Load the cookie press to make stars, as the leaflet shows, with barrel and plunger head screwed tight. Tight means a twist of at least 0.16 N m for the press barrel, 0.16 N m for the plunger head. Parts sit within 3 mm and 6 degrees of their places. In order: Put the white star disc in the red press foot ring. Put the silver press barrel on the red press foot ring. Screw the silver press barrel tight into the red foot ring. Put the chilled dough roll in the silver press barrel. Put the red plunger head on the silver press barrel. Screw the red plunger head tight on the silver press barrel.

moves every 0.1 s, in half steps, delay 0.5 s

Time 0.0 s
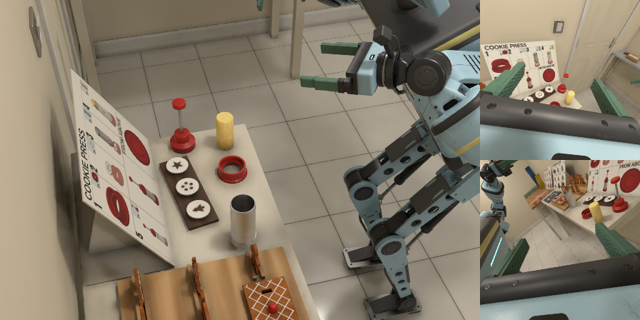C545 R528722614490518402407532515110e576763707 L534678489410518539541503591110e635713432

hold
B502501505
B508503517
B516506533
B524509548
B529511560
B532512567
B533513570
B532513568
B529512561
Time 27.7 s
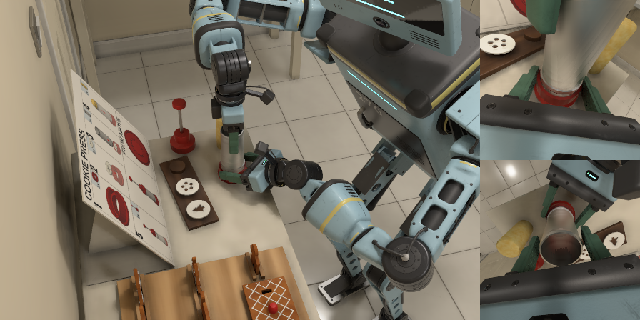C545 R495757518500600500530500405067e481706594 L492778519423537552556500583068e584761431

hold
hold
R499500502500508500500
R499502502500546500494
R499502502500586500500e503490499
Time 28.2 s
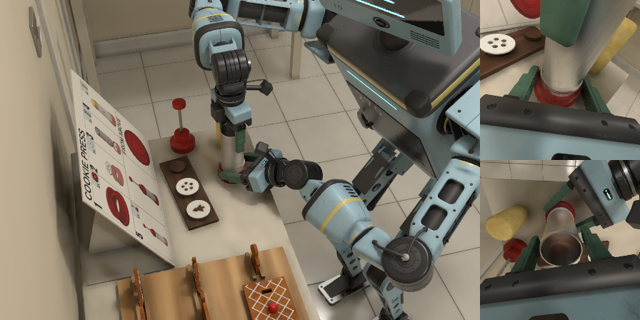C545 R495757518500600500548500412056e481707594 L492778519423537552556500583068e584761431

R499502502503608499500
R499502502503612499500e504484498
R499502502500612500500
R499502502500612500500
R499502502503610499500e504482500
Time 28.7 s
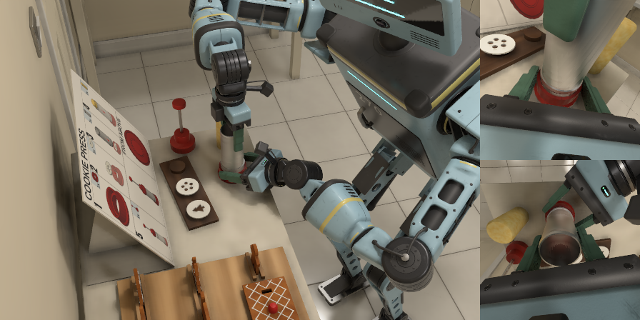C545 R495757518500600500518500402055e481706595 L492778519423537552556500583068e584761431

R499502502503610499500
R499502502503612499500
R499502502503612499500
R501502503501612498500e506480501
R501502503501612498500 L500504500498500499500
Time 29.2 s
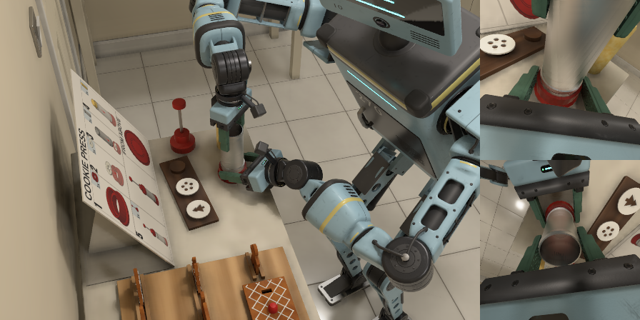C545 R495757518500600499432500426055e482702595 L492778519423537552556500583068e584761431

R501502503503612499500
R502502501503612499500
R500502500501610498500e506482497
R500500500501610498500
R502500501501610498500
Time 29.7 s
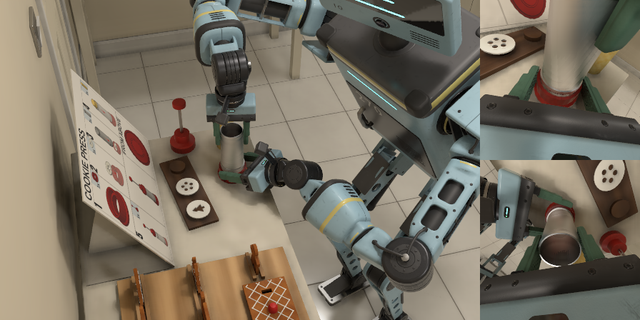C545 R495758518500600499402500519055e483698595 L492778519423537552555500583068e584761431

R502500501501610498500e507480500
R502500501501610498500
R500500500501608498500
R500500500501598498500
R500500500500582500500e509482496
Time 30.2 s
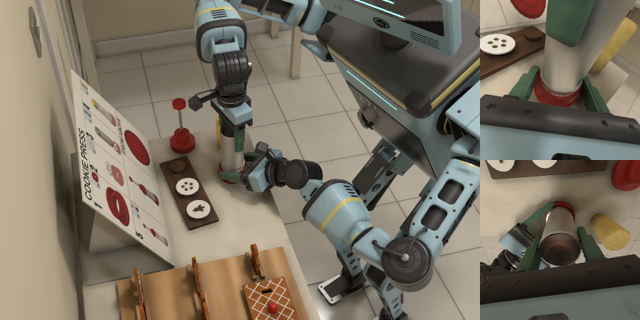C545 R495758518499600500466500594055e485693594 L492778519423537552555500583068e584761431

R500500500500548500500
hold
R500500500500504500500
hold
hold
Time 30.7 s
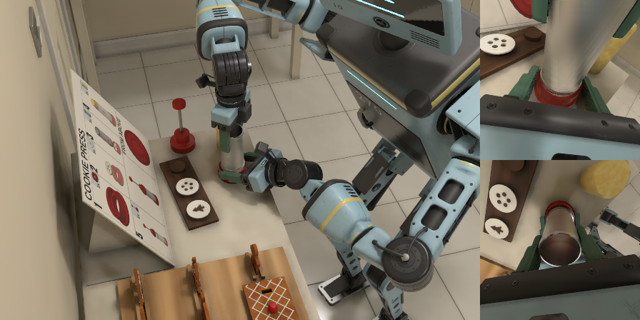C545 R495758518500600500558500582055e487688594 L492778519423537552556500583068e584761431

R500500500500546500500
R500500500501584498500
R500500500501566498500 L498504499
hold
hold
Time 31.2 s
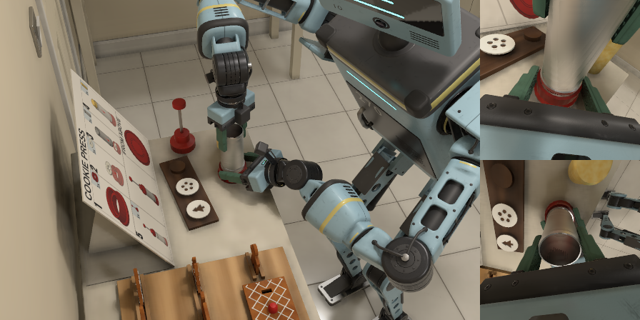C545 R495758518500600500568500573055e487688594 L492778519423537552556500583068e584761431

hold
R500500500501502498514
R500500500501502498512
hold
hold
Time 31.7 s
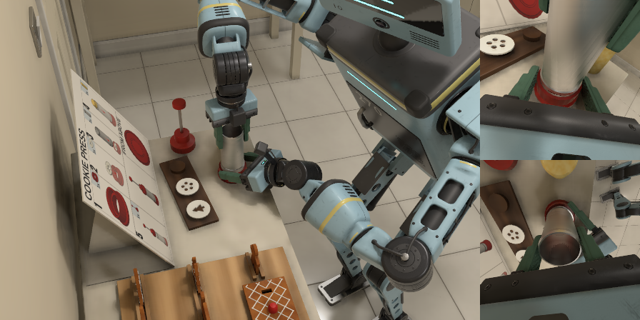C545 R495758518500600500591500541055e488686594 L492778520423537552556500583068e584761431

R499500502500476500500e500500500
R499500502499432502500
R500502500499400502500
R498502499500390500500e490520501
R497500501500390500500
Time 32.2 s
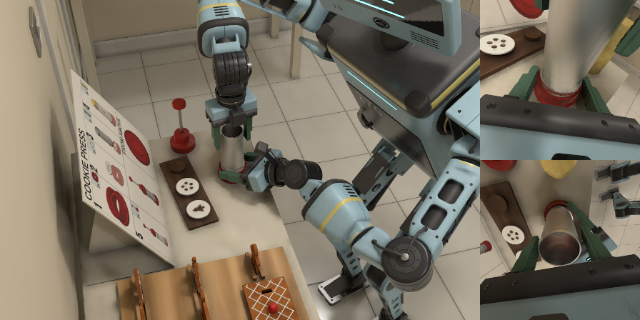C545 R495758518500600500592500540067e488686594 L492778519423537552556500583068e584761431

R500500500500390500500
R500502500500390500500
R498500499498390499500e494518503
R500500500498414499500
R500500500499458502500
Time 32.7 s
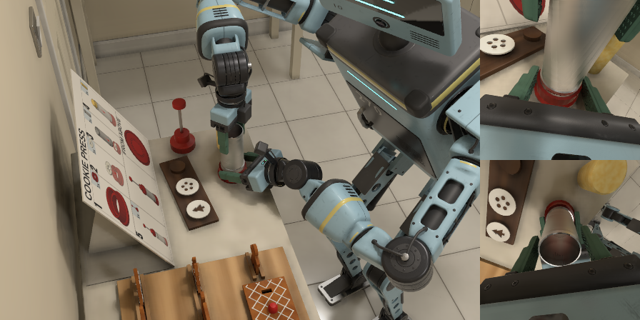C545 R495758518500600500531500595067e486690594 L492778519423537552556500583068e584761431

hold
hold
R500500500500502500484
hold
hold
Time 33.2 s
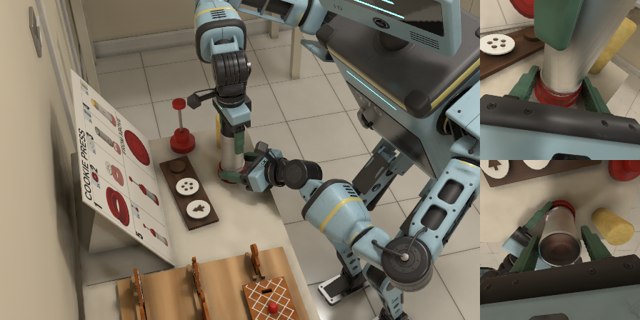C545 R495758518500600500454500589067e484695595 L492778519423537552556500583068e584761431

hold
hold
hold
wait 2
R498500499500524500494
R498500499501566498500
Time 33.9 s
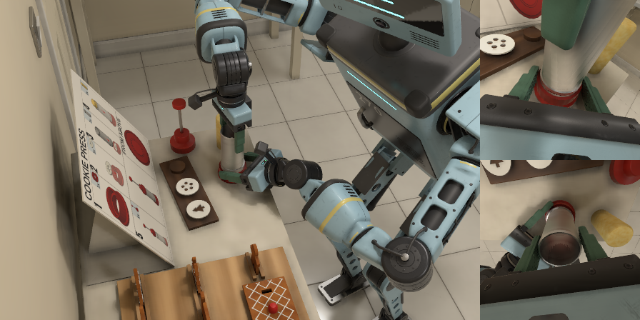C545 R495758518500600500454500589056e484695595 L492778519423537552556500583068e584761431

R500500500501598498500e506482501
R500502500500610500500
R500502500500612500500
R500502500500610500500e511476497
R500502500501586498500
R500502500500544500500
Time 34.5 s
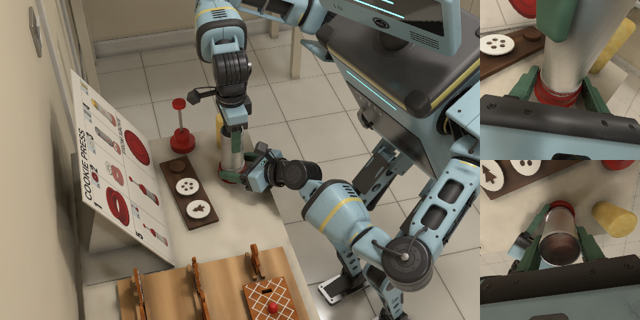C545 R495758518500600500492500600056e485693594 L492778520424537553557500582068e584760431

R498500499500516500500
hold
hold
R500500500500526500500
R501502498500552500500
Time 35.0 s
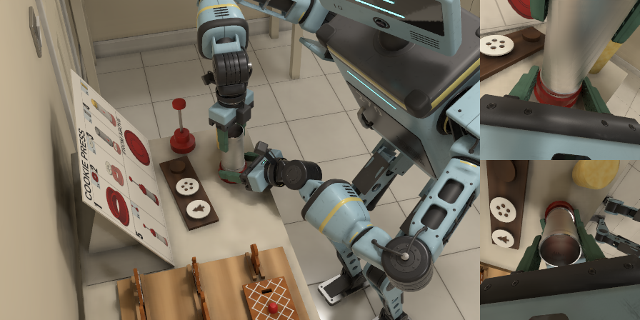C545 R495758518500600500564500577056e487688594 L492778520423537553557500582067e584760431

R501502498500562500500
R499502497498558499500
R498500499499538497500
R498500499500516500500
hold
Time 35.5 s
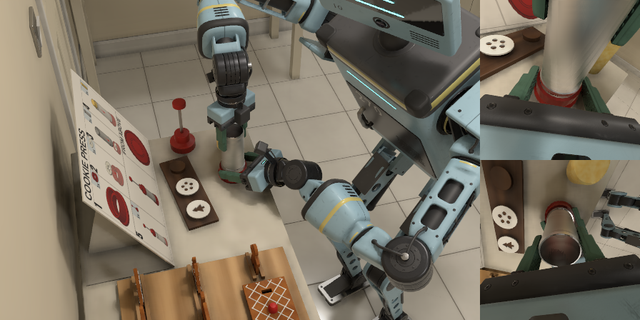C545 R495758519499600500577500563055e488687594 L492778520423537553557500582067e584760431

hold
R498500499500502500500
hold
R498500499500502500514
R498500499500502500512
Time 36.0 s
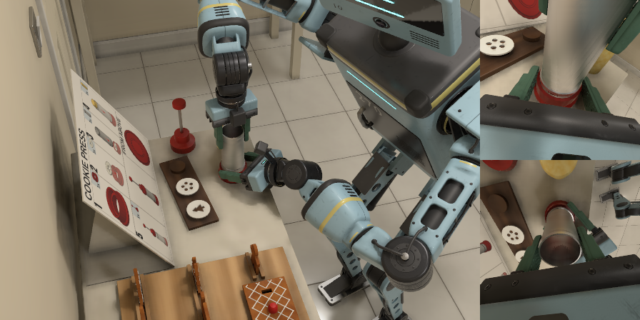C545 R495758518500600500592500540056e488686594 L492778520423537552557500582067e584761431

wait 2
R500502500500476500500
R500502500500432500500
R500500500500402500500e492516502
R500500500500392500500
R500500500500390500500
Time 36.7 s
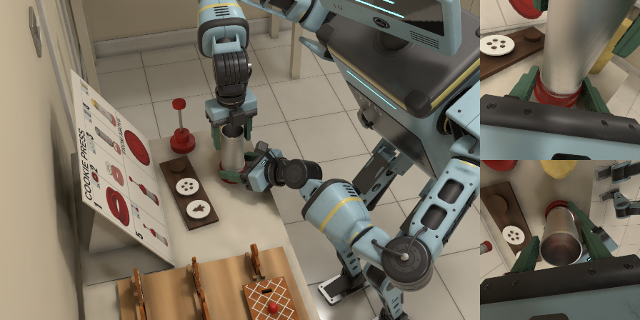C545 R495758518500600500592500540068e488686593 L492778520423537552556500583067e584761431

R497502501500390500500
R497500501498390499500e494518503
R500500500497390501500
R500500500499414502500
R500500500500458500500
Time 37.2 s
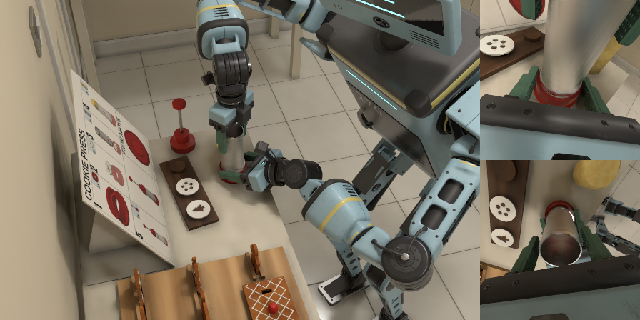C545 R495758518500600500542500591068e486691594 L492778520423537552556501583067e584761431

R498500499500488500500
hold
R500502500500500500484
hold
hold
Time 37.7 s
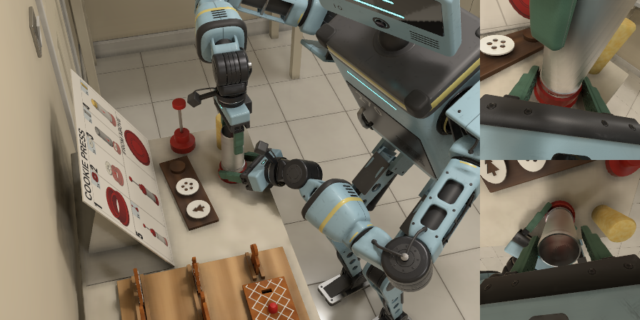C545 R495758519500600500456500590068e484695595 L492778520423537552556500583067e584761431

hold
R498500499500526500500
R498500499500568500494e505484499
R498500499501598498500
R500502500501608498500
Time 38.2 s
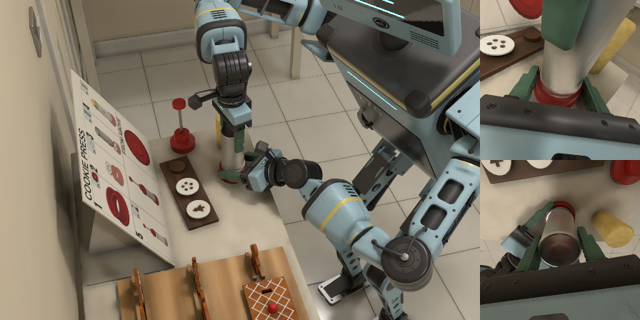C545 R495758518500600500454500589056e484695595 L492778520423537552556501583067e584761431

R500502500500610500500e510478499
R499502502500610500500
R498500499500588500500
R498500499500546500500
R498500499
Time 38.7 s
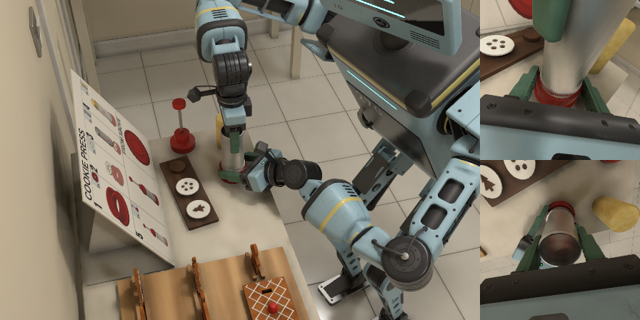C545 R495758518500600500503500600055e485692594 L492777520423537553557500582067e584760431

hold
hold
R498500499500502500514
R498500499500502500512
hold
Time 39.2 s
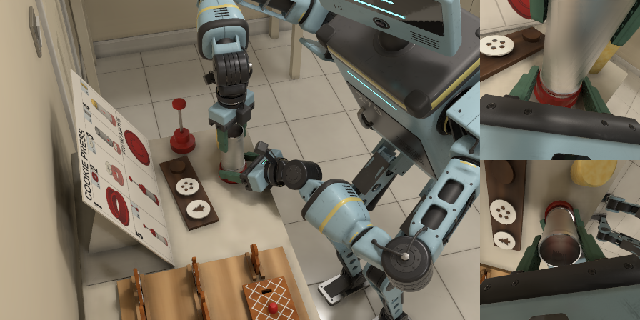C545 R495758518500600500566500575056e487689594 L492777520423537553557500582067e584761431

hold
R500488500
R500468500
R500450504497490501500
R496442514492472502500
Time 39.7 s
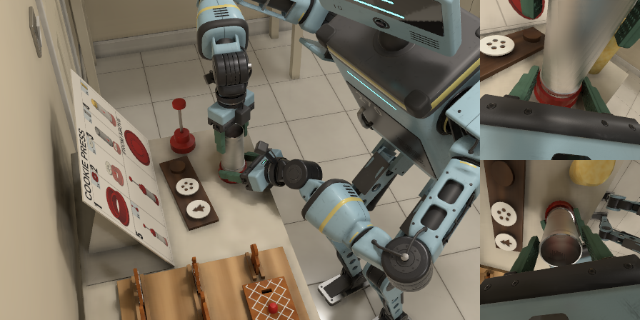C545 R495758518500600500566500575068e487689594 L492777520423537552556501583067e584761431

R494452526484448507500e495516560
R490476536480426511500
R487496541478414517500
R487502541477410524500
R489500542478410529500
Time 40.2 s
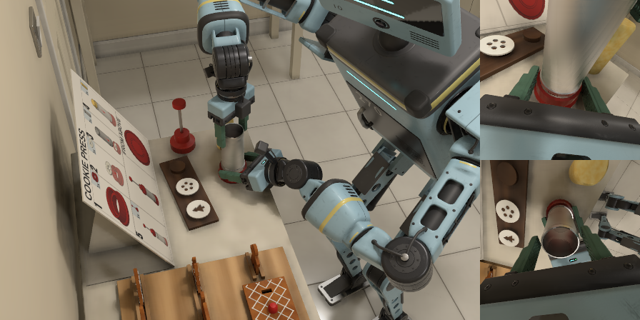C545 R495751519499600499562502578068e488686598 L492777520423537552556501583067e584761431

R489500542481412533500e518540592
R488502540481414535500e524540589
R489504538483416541500e528548586
R490508533484418546500e533548582
R490516529486422547500e537546575
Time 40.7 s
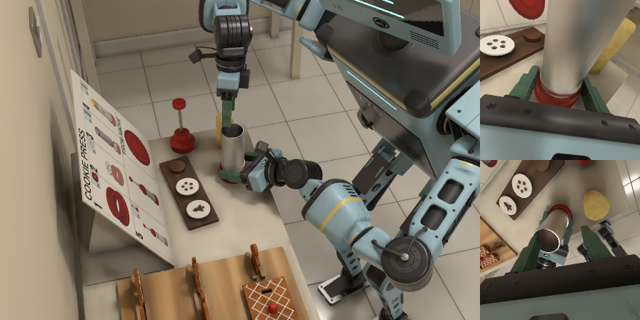C545 R492746529493597476493523597068e488697621 L492777520423537552556501583067e584761431

R492520521488432544500
R495520513491450534500
R497516505496470523500
R499508502498486511500
hold
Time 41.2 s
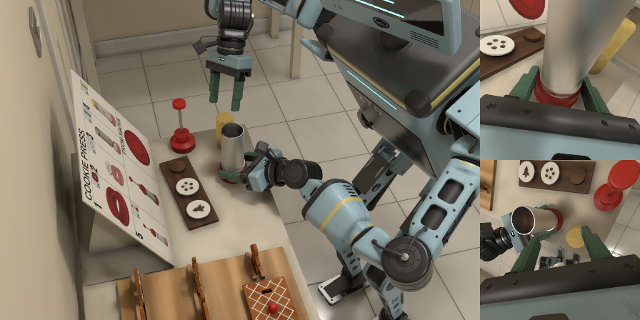C545 R490747540486586451415515551068e496709643 L492777520423537552556501583067e584761431

hold
hold
R502524497500502500497
R503548495500502500490
R505556496
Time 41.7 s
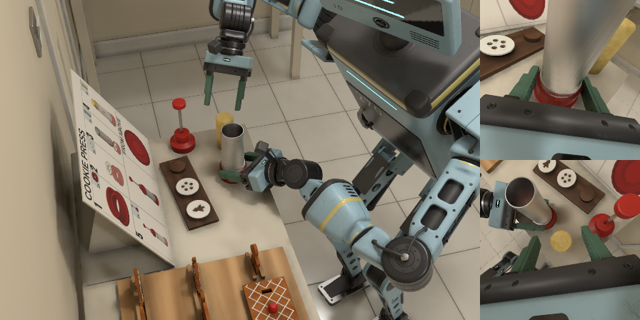C545 R489750542484581443404500526068e500714650 L492777520423537552556501583067e584761431

R501546498
R500528500
hold
hold
R500500500500500500483
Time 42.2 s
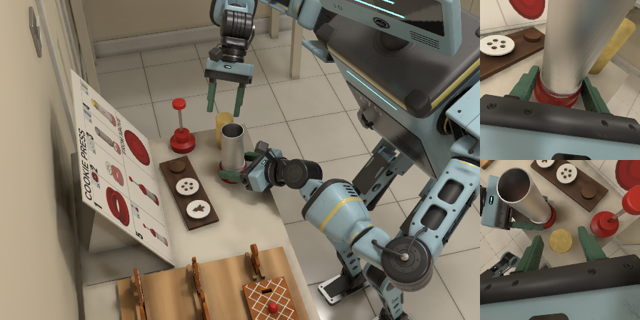C545 R490758541484581443404500527058e499716649 L492777520423537552556501583067e584761431

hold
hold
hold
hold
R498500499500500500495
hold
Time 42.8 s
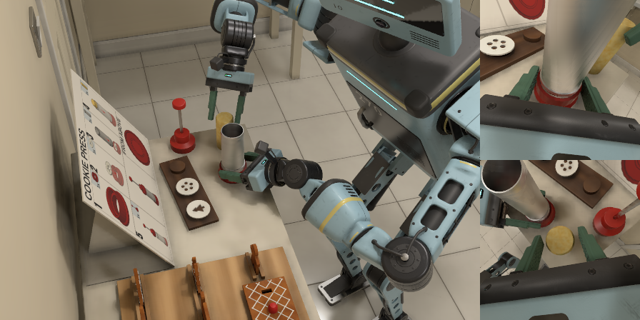C545 R490762541484581443404500527051e499718649 L492777520423537552556501583067e584761431

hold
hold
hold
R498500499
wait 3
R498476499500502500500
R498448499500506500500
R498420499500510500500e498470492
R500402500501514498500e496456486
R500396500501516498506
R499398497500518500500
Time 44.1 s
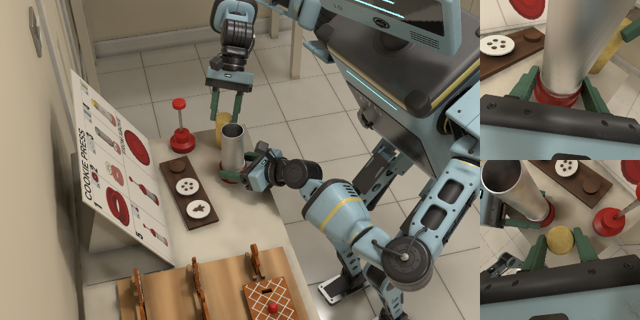C545 R490760541484581443404500528044e499717649 L492777520423537552556501583067e584761431

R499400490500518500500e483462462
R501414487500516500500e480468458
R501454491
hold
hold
